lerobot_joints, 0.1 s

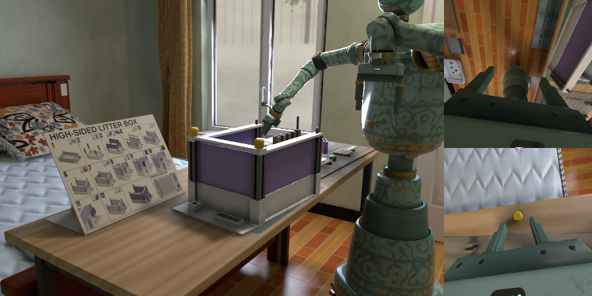R joints 80 72 -117 91 -151 47 -102, 455 -540 841, 39 -31 -87, -61 -79 0, 47. L joints 61 83 -42 113 141 -132 117, 370 441 1112, 0 0 -100, 64 -77 0, 95. Torso joints 379. Base. Camera 953 1498 1265, -13 -96 -23, -99 14 0
{"right_j1.pos": 79.8, "right_j2.pos": 72.1, "right_j3.pos": -117.1, "right_j4.pos": 90.8, "right_j5.pos": -150.9, "right_j6.pos": 47.4, "right_j7.pos": -101.7, "right_grip.pos": 43, "left_j1.pos": 61.3, "left_j2.pos": 83.2, "left_j3.pos": -42.0, "left_j4.pos": 113.3, "left_j5.pos": 140.6, "left_j6.pos": -132.2, "left_j7.pos": 117.3, "left_grip.pos": 86, "t1.pos": 379.3, "forward.pos": 0.0, "left.pos": 0.0, "turn_left.pos": 0.0}

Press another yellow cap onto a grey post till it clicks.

{"right_j1.pos": 80.0, "right_j2.pos": 68.7, "right_j3.pos": -120.6, "right_j4.pos": 85.8, "right_j5.pos": -149.9, "right_j6.pos": 42.8, "right_j7.pos": -98.1, "right_grip.pos": 41, "left_j1.pos": 61.7, "left_j2.pos": 83.1, "left_j3.pos": -41.9, "left_j4.pos": 113.3, "left_j5.pos": 141.3, "left_j6.pos": -132.9, "left_j7.pos": 117.8, "left_grip.pos": 86, "t1.pos": 376.9, "forward.pos": 0.0, "left.pos": 0.0, "turn_left.pos": 0.0}
